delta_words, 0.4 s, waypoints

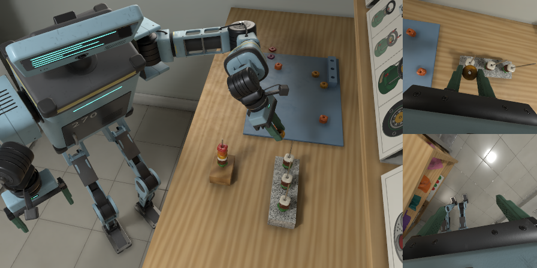R -421 812 454, 0 100 0, -78 0 -62, 110. L 199 860 739, 54 82 -18, -31 0 -95, 31. Base. Camera 1055, -3 76 65, 100 4 0

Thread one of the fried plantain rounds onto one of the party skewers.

R right 0 tipaway 0 L left 2 up 10 near 103 cw 6 close 8 B500500500
